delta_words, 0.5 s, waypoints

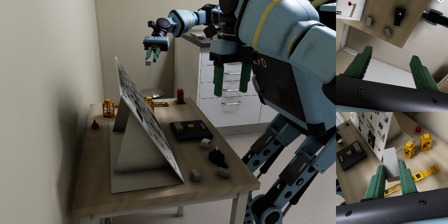R -72 243 1140, -20 54 -81, -97 -1 24, 23. L 159 207 615, 1 100 -1, 91 0 41, 66. Base. Camera 456, 0 40 92, 100 -1 0

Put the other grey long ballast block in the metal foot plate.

R left 12 down 46 near 71 ccw 4 close 23 L right 0 B500500500
